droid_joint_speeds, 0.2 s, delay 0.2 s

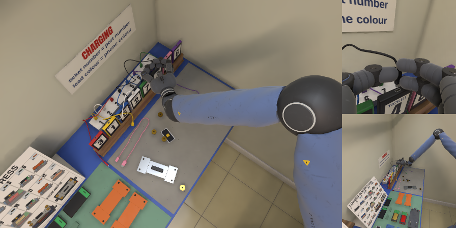R joints -7 126 -54 100 -27 -51 -92, 385 -1183 1023, 15 -96 -22, -98 -17 7, 0, tips 0 -13 158, 15 5 161, -15 12 160. Torso joints 596. Base. Camera 427 -610 1880, -8 -35 -94, -98 19 1

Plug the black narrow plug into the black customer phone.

[0.00, 0.00, 0.00, 0.00, 0.00, 0.00, 0.00, 1.00, 0.000, 0.000, 0.000, 0.000, 0.000, 0.000, 0.000, 0.000, 0.000, 0.000, 0.000, 0.000, 0.00]
